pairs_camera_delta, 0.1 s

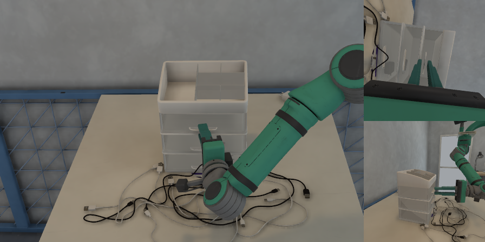R 57 30 1320, -13 -51 85, -5 -85 -52, 18. Camera 905, -5 -83 -55

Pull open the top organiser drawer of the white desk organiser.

position x=+0 y=-2 z=+3 rotation rx=+0.3 ry=+0.6 rz=-0.1
